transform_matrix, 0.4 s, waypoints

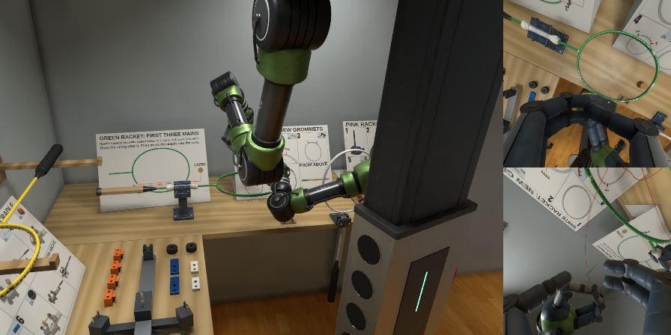R 486 38 1029, 100 1 0, -1 68 -74, 40, tips 0 -29 130, 12 29 131, -12 28 131. L 529 98 1064, 5 8 -100, 2 -100 -8, 0, tips 0 4 128, 12 -3 129, -12 -3 130. Base. Camera -555 660 1561, 79 -45 -42, -49 -87 3
right matrix: 0.010 -0.006 1.000 0.486 -0.736 0.677 0.012 0.038 -0.677 -0.736 0.002 1.029; gripper: 0.040; thumb: 0.000 -0.029 0.130; index: 0.012 0.029 0.131; middle: -0.012 0.028 0.131
left matrix: 0.998 0.021 0.051 0.529 0.016 -0.996 0.084 0.098 0.053 -0.083 -0.995 1.064; gripper: 0.000; thumb: 0.000 0.004 0.128; index: 0.012 -0.003 0.129; middle: -0.012 -0.003 0.130
base: 0.000 0.000 0.000

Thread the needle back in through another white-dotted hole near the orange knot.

right matrix: 0.034 -0.011 0.999 0.494 -0.719 0.695 0.032 0.036 -0.694 -0.719 0.016 1.026; gripper: 0.027; thumb: 0.000 -0.021 0.128; index: 0.012 0.023 0.130; middle: -0.012 0.021 0.130
left thumb: 0.000 0.001 0.125; index: 0.012 -0.001 0.128; middle: -0.012 0.000 0.128
